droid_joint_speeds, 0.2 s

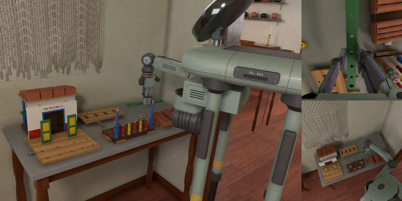R joints 90 100 -77 101 102 -100 -49, 613 -307 87, 1 -1 -100, -88 47 -1, 21. Torso joints 551. Base. Camera -108 941 590, 45 -83 -33, -86 -50 7

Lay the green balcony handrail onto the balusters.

[0.06, 0.22, 0.31, 0.43, 0.37, -0.11, 0.37, 1.00, 0.004, 0.000, 0.000, 0.00]
